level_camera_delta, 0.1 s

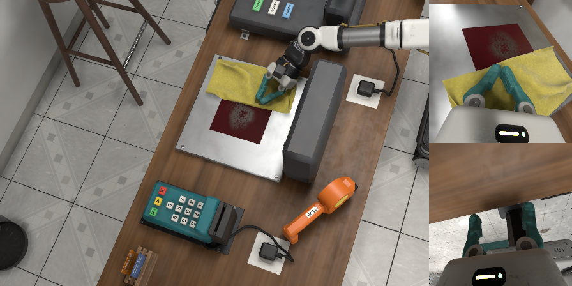R 393 1198 911, -1 100 0, 36 0 93, 72. L -51 1228 607, -68 50 -53, -61 0 79, 0. Camera 1256, -13 92 37, 99 14 0

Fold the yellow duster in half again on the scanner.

R500500500 L497501506501505499500
